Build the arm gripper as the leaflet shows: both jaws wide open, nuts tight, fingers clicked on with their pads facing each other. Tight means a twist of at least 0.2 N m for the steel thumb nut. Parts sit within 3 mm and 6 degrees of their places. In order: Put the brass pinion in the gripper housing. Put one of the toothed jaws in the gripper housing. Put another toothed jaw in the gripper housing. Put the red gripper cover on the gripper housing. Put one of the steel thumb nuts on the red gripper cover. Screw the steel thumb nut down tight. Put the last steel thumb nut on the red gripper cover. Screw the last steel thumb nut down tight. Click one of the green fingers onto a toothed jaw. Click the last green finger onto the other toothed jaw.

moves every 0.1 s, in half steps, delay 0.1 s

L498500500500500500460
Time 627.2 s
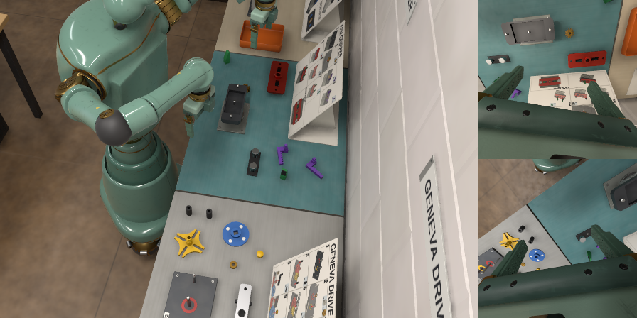C555 R481784485501600500548499588110e432728433 L531767571500600501546499589110e508735635

R493500491500504500500 L498508502500504500460
R484500478500508500500 L497522508500512500460
R469498455500516500500 L493546515500526500461
R455498432500526500500 L486572520500540500500
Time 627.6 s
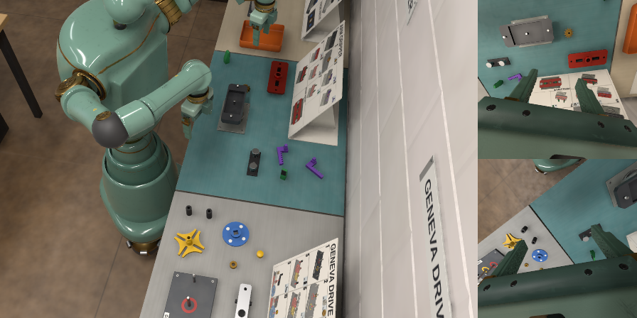C555 R479784482501600500551499586110e430729431 L531770572500600501551499586051e508737636

R441498418500532500500 L484590524500550500500
R437500412500534500500 L484598524500554500500
R434502410500534500500 L484602524500554500500
R432502409498536502500 L482602524500554500500
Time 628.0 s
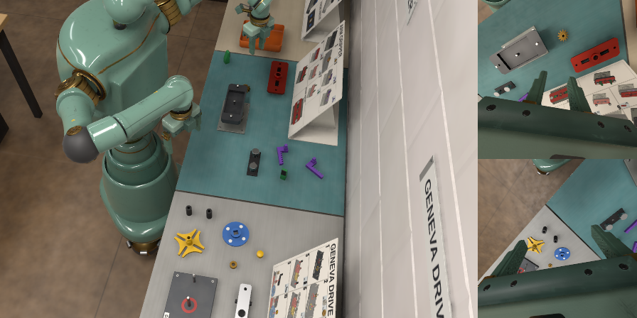C555 R468784465502600501569498572110e413731421 L528790577501600501578499562035e507749643

R430502407498536502500 L484600524500554500500
R430502409498536502500 L487598526500554500500
R432500411498534500500 L487600528500554500500
R435496414498534500500 L485600528498554500500
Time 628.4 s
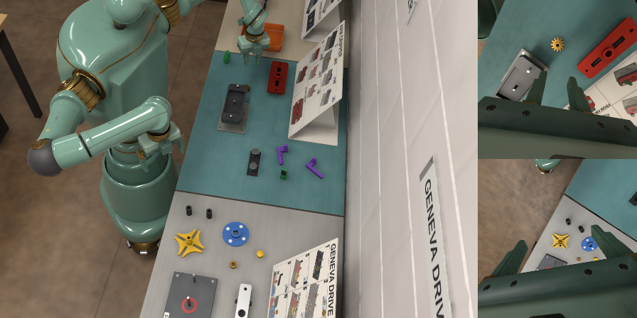C555 R454784446501600500585499552110e392737415 L525811582500600501596499528035e503759649

R446496427498528502500 L487598528498552498500
R462498446498520502500 L489594525500548498500
R481500468498512502500 L492576519500538500500
R493500487 L495554511500526500500
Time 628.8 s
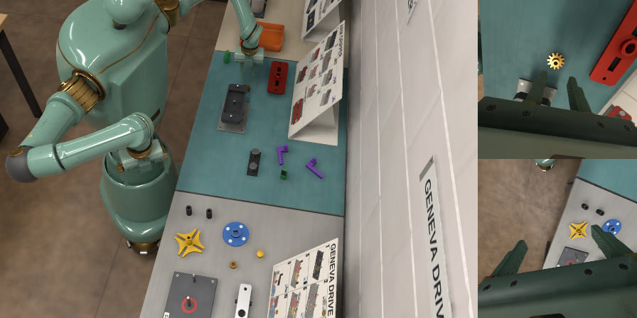C555 R444784433502600500593499537110e377744414 L523831587501600500600499492035e499765653

L496530504500514500500
hold
hold
L500498500
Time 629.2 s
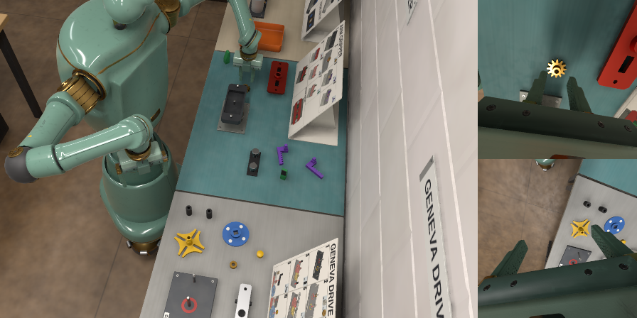C555 R444784432501600499593500536110e376745414 L523837588500600500599500483035e498767654

hold
L500504500
L498516500
L498530500
L496540498500500498500
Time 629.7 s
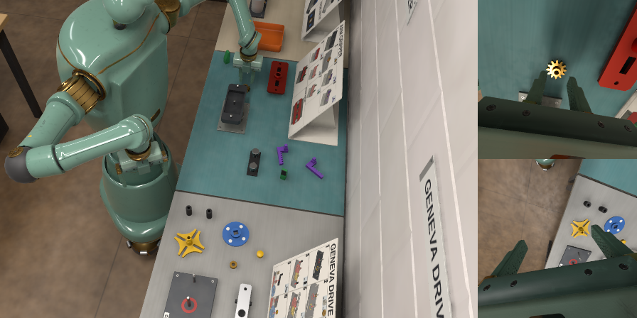C555 R444784432501600499593500536110e376745414 L522839588500600500599500483035e498768654

L498540498
L496530500
L498518502
L498508500
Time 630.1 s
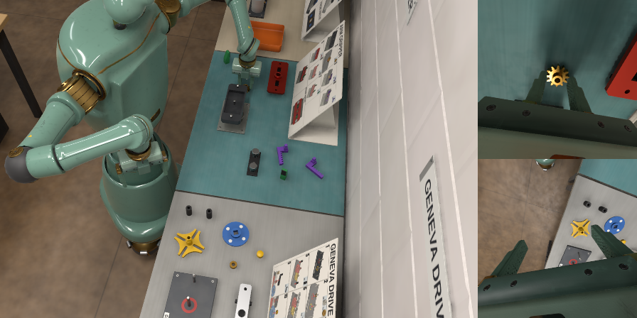C555 R444784432501600499593500536110e376745414 L522846588501600500599499483035e499770652

hold
hold
L500498500500500500464
hold
hold
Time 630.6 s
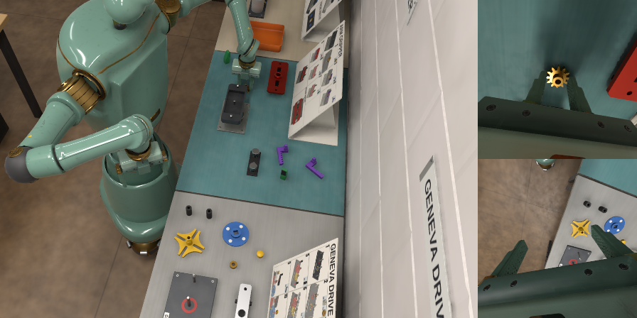C555 R444784432501600499593500536110e376745414 L522847588501600500599499483035e499770652

hold
L498498502
L498488502
L498472500
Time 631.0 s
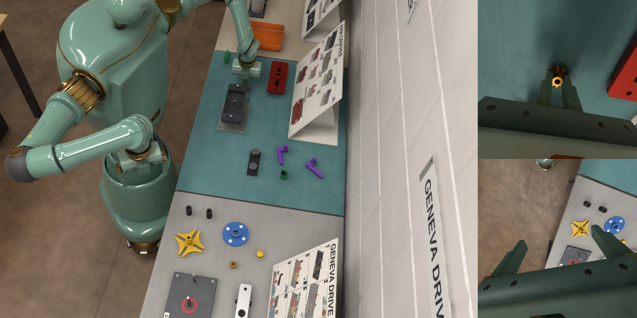C555 R444784432501600499593500536110e376745414 L522847588501600500599499483017e499770652

L500446496
L501422492
L496404482500502500500
L491398471500504500500
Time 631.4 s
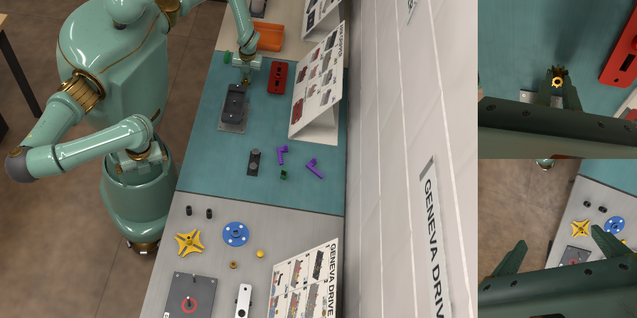C555 R444784432501600499593500536110e376745414 L522834587502600500599498483017e498768654

L483402453500506500500e529474471
L477416436500506502500e545470451
L471436417500508502500
L466462403500510502500
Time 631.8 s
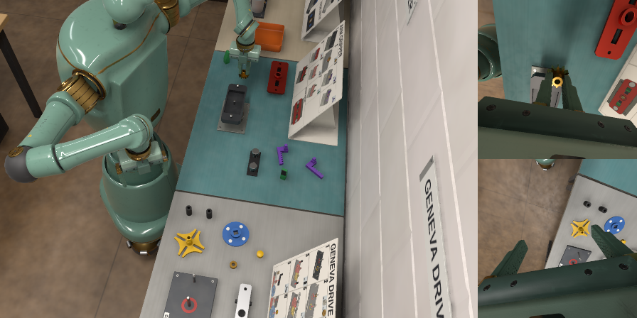C555 R444784432501600499593500536110e376744414 L518816576501600500598498480017e503762649

L467490397500510500500
L470512401500510500500
L476526420498508500500
L482532444498506500500
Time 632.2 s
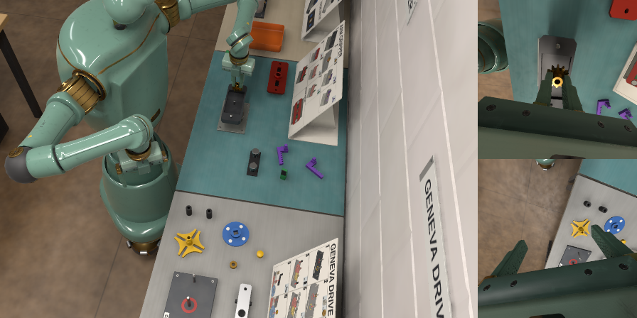C555 R444784432501600499593500536110e376745414 L512815556501600501596499472017e516760629

L489530469
L495522486
L498512496
hold
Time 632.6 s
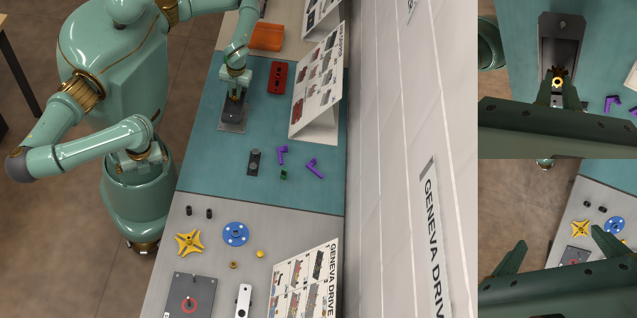C555 R444784432501600499593500536110e376745414 L510820550501600500596499471017e520763621

hold
hold
L500500500500502500500
L502504500
L500508498
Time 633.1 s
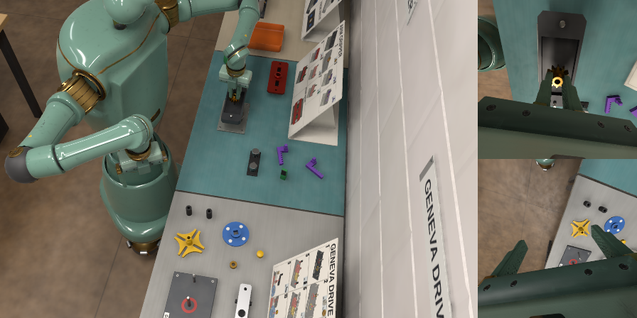C555 R444784432501600499593500536110e376745414 L510821549501600500595499470017e520764621

L498508500
L498508500
L500508500
L500508500
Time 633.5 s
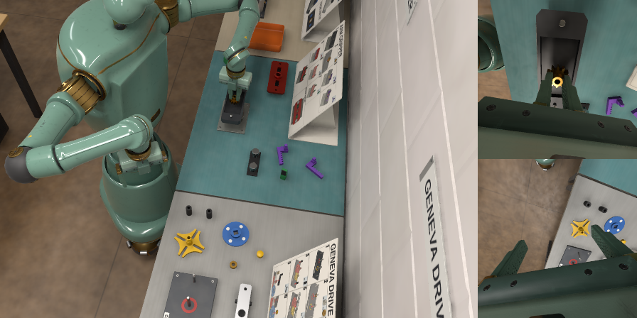C555 R444784432501600499593500536110e376745414 L510823549501600500595499470017e520765620

L498508500
L498510500
L500510500
L500510500
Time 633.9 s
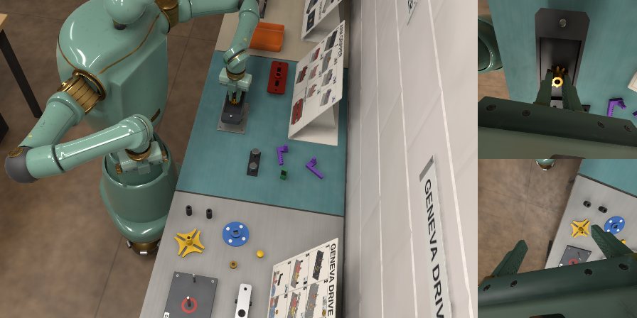C555 R444784432501600499593500536110e376745414 L510825549501600500595499470017e520766620

L500508500
L498508500
L498508500
L498506500
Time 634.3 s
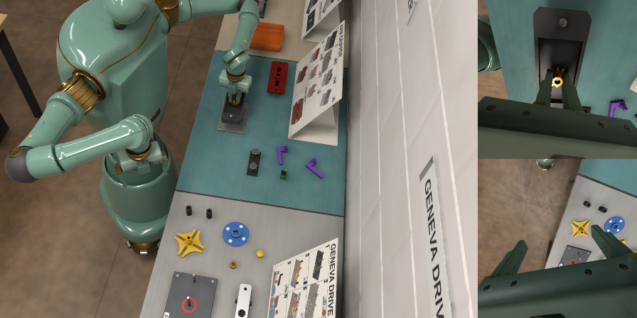C555 R444784432501600499593500536110e376745414 L510827549501600500595499470017e520767620

hold
hold
L500498500
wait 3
L498500500500500500515
L498500500500500500511
hold
hold
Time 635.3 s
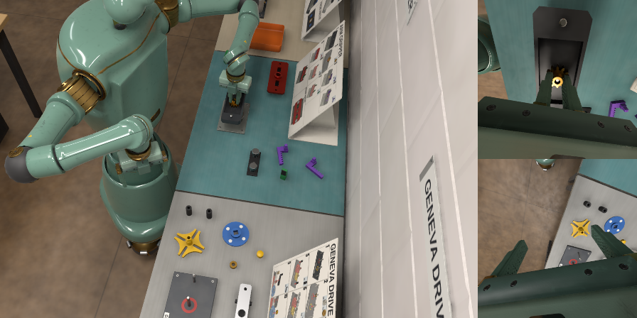C555 R444784432501600499593500536110e376745414 L510828549501600500595499470017e519768620

hold
hold
L500496500
L500486500
L504472504502500500500
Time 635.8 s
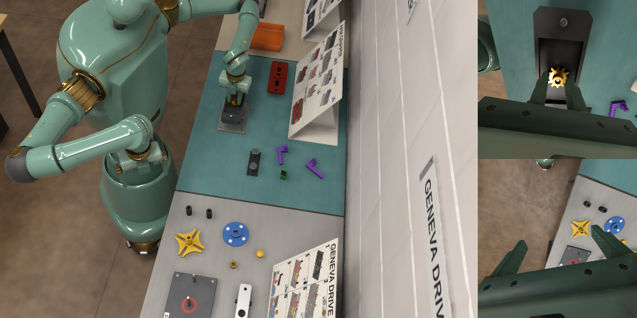C555 R444784432501600499593500536110e376745414 L510828549501600500595499470028e520768620

L526464521508502497500
L554464541516504494500
L574480559525504491500
L582496570531504491504
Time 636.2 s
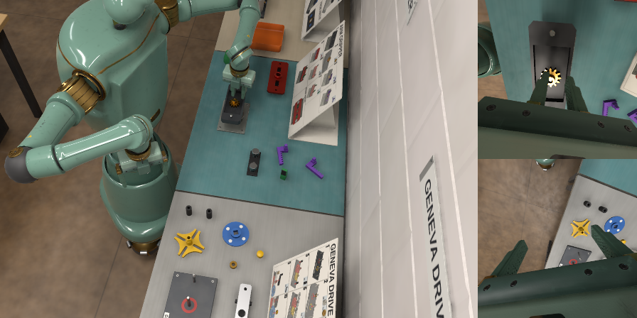C555 R444784432501600499593500536110e376745414 L516821553503600505595499469028e519763622

L586508573535504488500
L592514575535504486500
L590518571533504487500
L581520568529504489500
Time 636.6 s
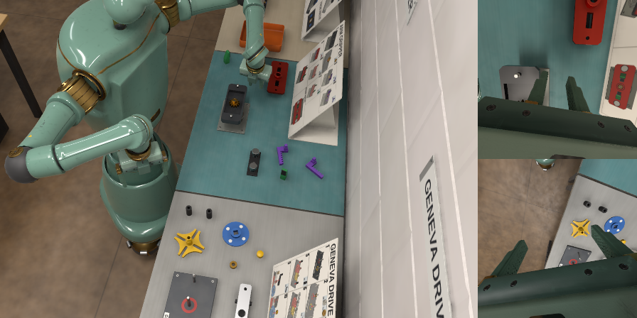C555 R444784432501600499593500536110e376745414 L533822568510596527594500466032e519761623

L562516552519504492500
L542512536512502495500
L522504518
hold
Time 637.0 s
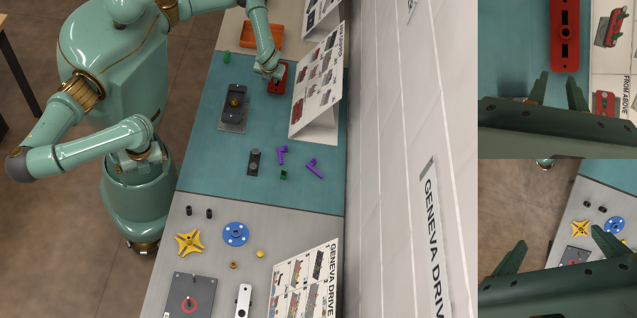C555 R444784432501600499593500536110e376745414 L547825579516590541593500464032e518763624

L500500502
hold
hold
B503495493
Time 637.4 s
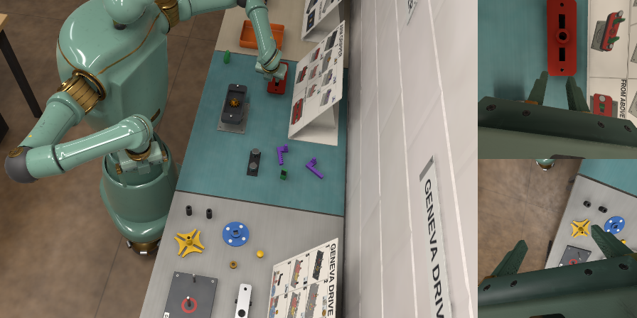C555 R444784432501600499593500536110e376745414 L548825580516590541593500464032e518763624

B507485480
B512474466
B517464453
B520457444
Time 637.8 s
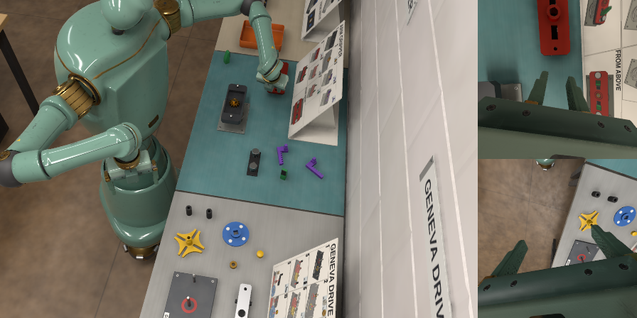C555 R435784421501600499596500529110e369745409 L549825561519590540590500457032e522763612

B522452438
B522451436
B521454439
B519458445
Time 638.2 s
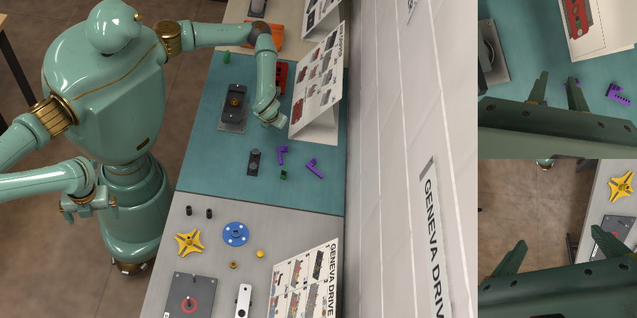C555 R410784395500600499599500512110e343745396 L547825513526590536581500442032e529763570

B516466456
B512476470
B506489485
hold
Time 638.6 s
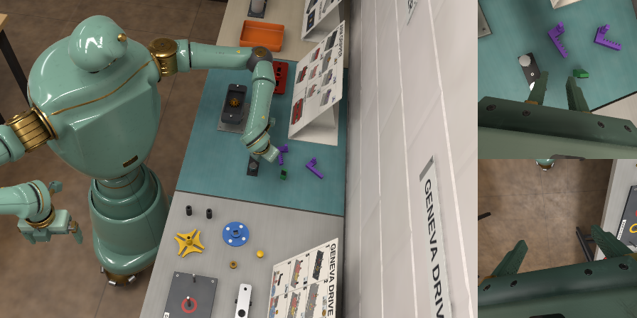C555 R391785381501600499600499500110e322745390 L541825483530589533574500433032e529763537

hold
hold
hold
hold
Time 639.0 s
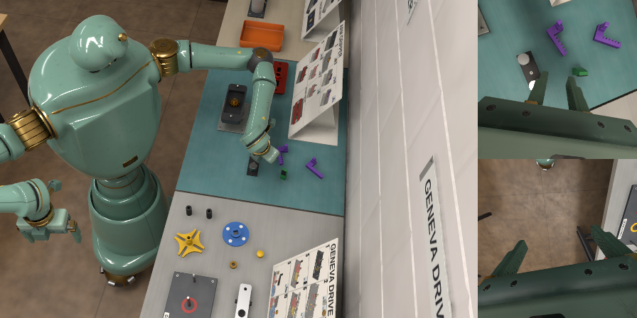C555 R391784382500600499600500500110e321745390 L541825483530590533574500433032e529763535

hold
L513500505
L529502507500502500500
L552506515
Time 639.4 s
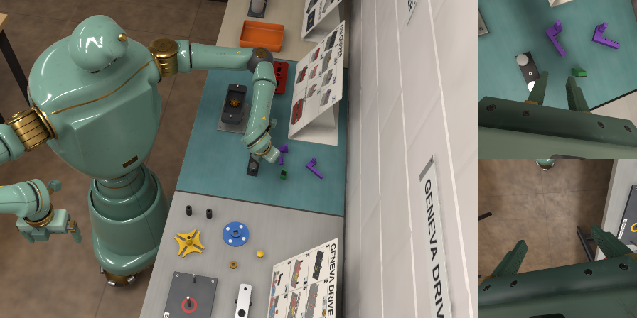C555 R391784382500600499600500500110e321745390 L542825483530590533574500433032e529763536

L573508523500504500500
L587512527498504500500
L593512526498504498500
L595514526498504498500
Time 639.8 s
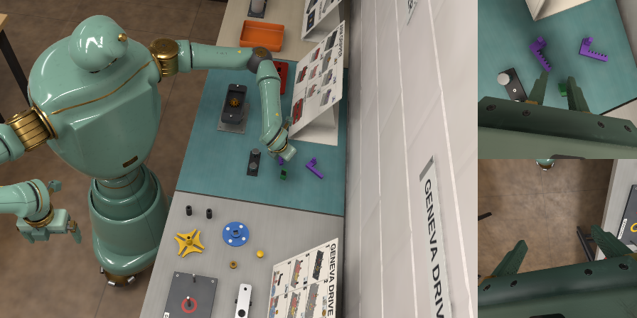C555 R391784382500600499600500500110e321745390 L558828488530590532572500431032e529766540

L595514524500506498500
L591514523500506498500
L585514521498506498500
L562516516
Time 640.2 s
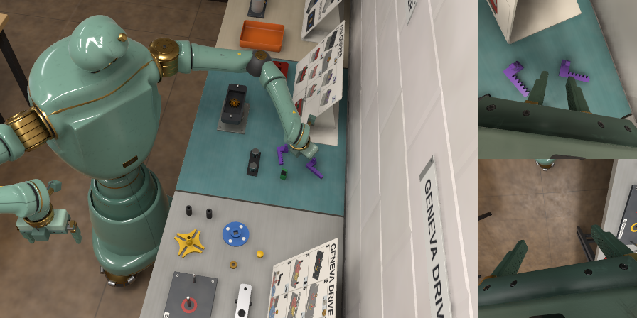C555 R391784382500600499600500500110e321745390 L577831493531590531570500429032e529770540

L539516508
L516510502
hold
hold
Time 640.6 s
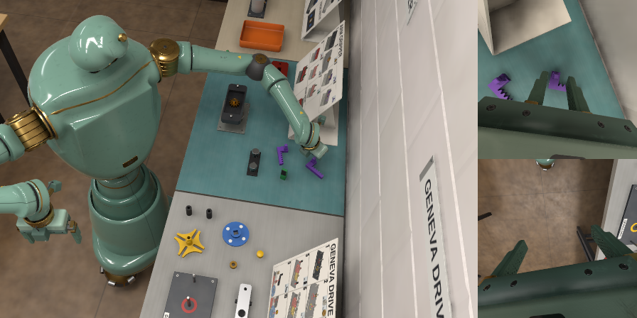C555 R391784382500600499600500500110e321745390 L584834495532590530569499428032e528772538

hold
hold
L500498500
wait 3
L500508500
L500520500
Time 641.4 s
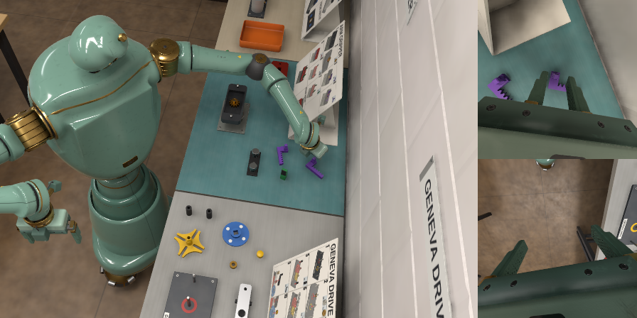C555 R391784382500600499600500500110e321745390 L584834495532590530569499428032e528772538

L500538502
L502548502
L500542502
L498530500500502500500
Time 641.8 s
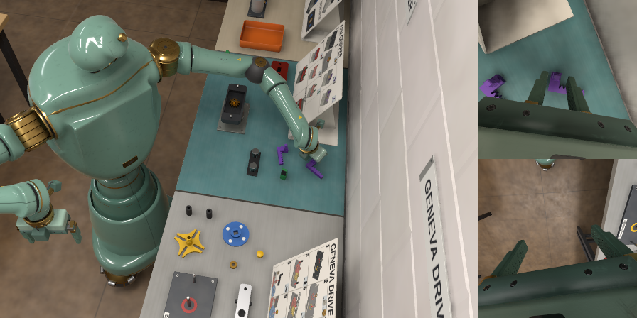C555 R391784382500600499600500500110e321745390 L585840495532590530569499428032e528775537

L498518500
L500514500500500500468
L500508502
hold
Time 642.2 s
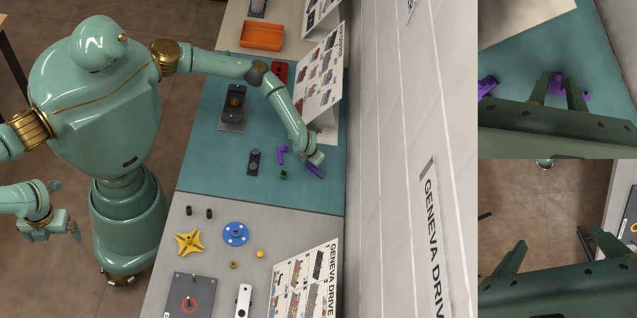C555 R391784382500600499600500500110e321745390 L585846495532590530569499428015e528777535

hold
L498500500
L498488502500498500500
L492474505500492500500
L469458515500470500500
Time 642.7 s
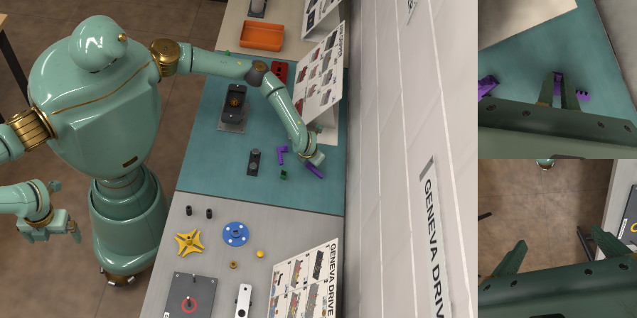C555 R391784382500600499600500500110e321745390 L584845495532590530569499428013e528777536

L442450524498448498500e506468519
L427448530498430496500e506462519
L419450533500422498500
L415452533500418498500
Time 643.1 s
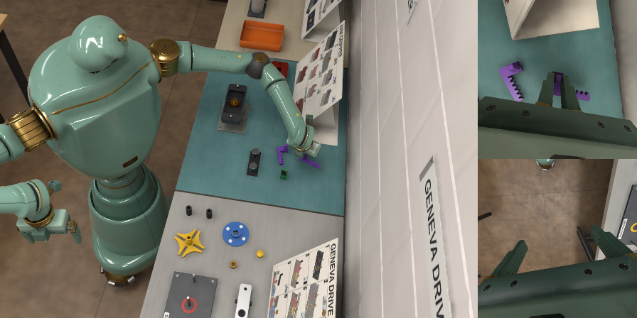C555 R391784382500600499600500500110e321745390 L575836499523590537589496454013e528771540

L413452533500416498500
L415450531502416496500
L417450529502418498500
L418454527502420498500
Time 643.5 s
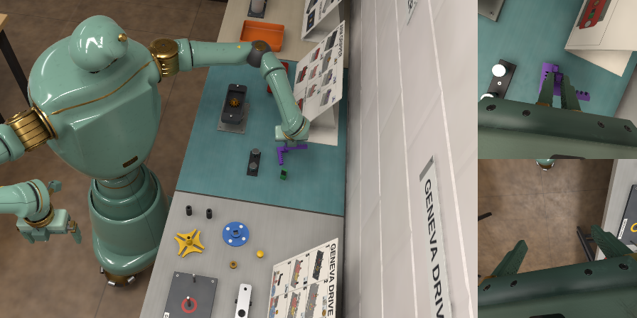C555 R391784382500600499600500500110e321745390 L557826505502590544599493510013e528763547

L424460524502424500500
L440470520504440500500
L459480514502458502500
L479488506502478502500
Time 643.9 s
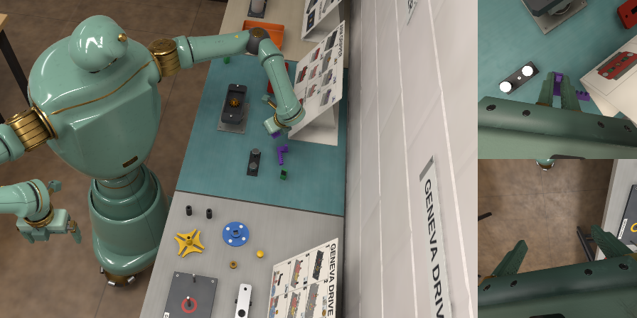C555 R391784382500600499600500500110e321745390 L542818510482590540582490557013e527757554

L492496503500492502500
L498498500500498500500
hold
hold
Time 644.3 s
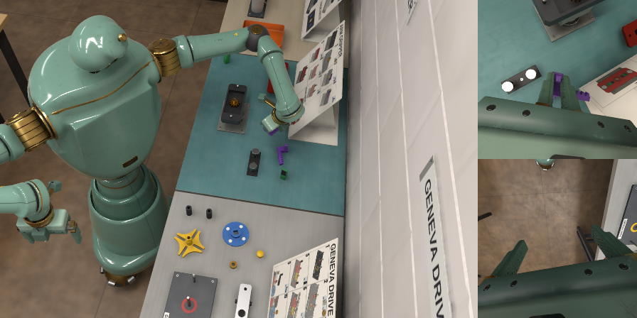C555 R391784382500600499600500500110e321745390 L539817511477589539575491565013e526756556

B500499501
B495495511
B488489528
B481484544
B479481551
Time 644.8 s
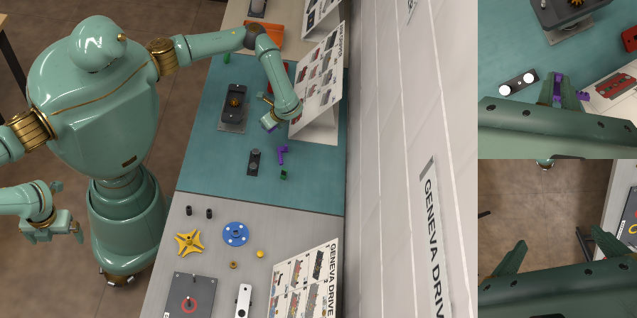C555 R393784382500600499600500504110e323745387 L536817516476589538573491568013e521756561

B481483546
B487488532
hold
hold
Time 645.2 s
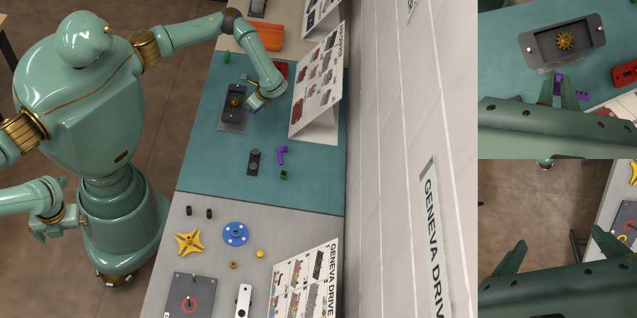C555 R398784384501600499599500516110e328745380 L523816535472590534564491576013e504756578

hold
hold
hold
L488498501500490500500
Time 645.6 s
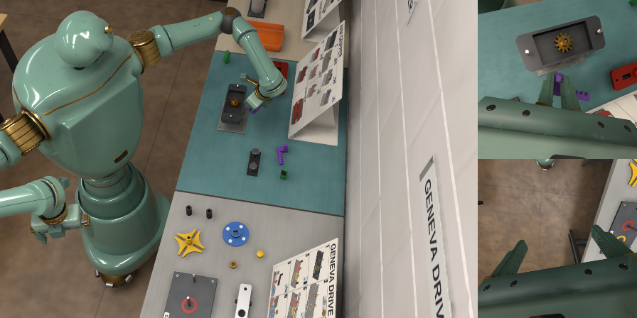C555 R399784384500600499599500516110e328745380 L523817535471589535564491577013e503756578

L476500504500476500500
L454504507500456500500
L439508508500442500500
L443510508500444500500
